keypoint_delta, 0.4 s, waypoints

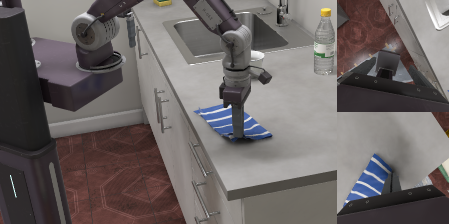R 124 755 1319, -1 100 -1, -35 -1 -94, 3. L -231 659 1846, 0 100 0, 83 0 -55, 110. Camera 787, -4 46 89, 100 9 0

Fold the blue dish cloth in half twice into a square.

R496515498498500492502500500 L500500500
